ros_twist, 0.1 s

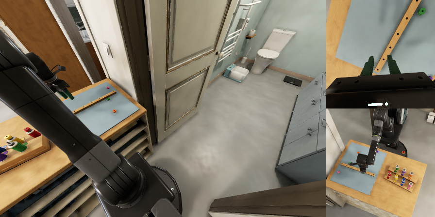R 653 -7 115, 3 -9 -100, -84 -54 2, 35. Base. Head -45 48. Camera -113 -56 576, 47 -47 -74, -71 -71 0

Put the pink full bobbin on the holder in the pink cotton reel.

twist: {linear: {x: 0.034, y: -0.160, z: -0.008}, angular: {x: -0.04, y: -0.05, z: -0.66}}
gripper: {position: 0.035}
cmd_vel: {linear: {x: 0.000, y: 0.000}, angular: {z: 0.00}}
head: {pan: 0.00, tilt: 0.00}
